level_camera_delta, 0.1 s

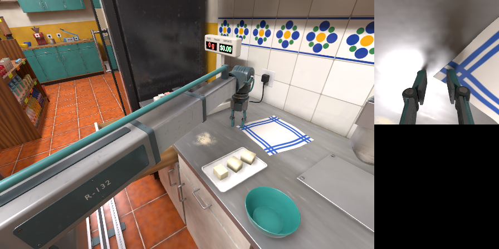R 203 459 680, 0 100 0, 91 0 -41, 30. Base. Camera 1335, -4 55 83, 100 7 0

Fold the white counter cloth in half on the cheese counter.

R502504499500500500492 B500500500
